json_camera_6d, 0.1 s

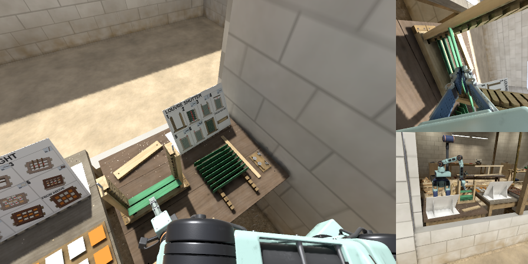R -185 294 733, -48 -27 83, -27 -86 -43, 4. Base. Camera 948, 1 -61 -79
{"arm": {"position": [-0.185, 0.294, 0.733], "rotation": [-0.833, 0.430, -0.347, -0.266, -0.862, -0.431], "gripper": 0.004}, "base": [0.000, 0.000, 0.000]}

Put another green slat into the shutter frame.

{"arm": {"position": [-0.192, 0.290, 0.747], "rotation": [-0.832, 0.432, -0.349, -0.267, -0.862, -0.430], "gripper": 0.000}, "base": [0.000, 0.000, 0.000]}
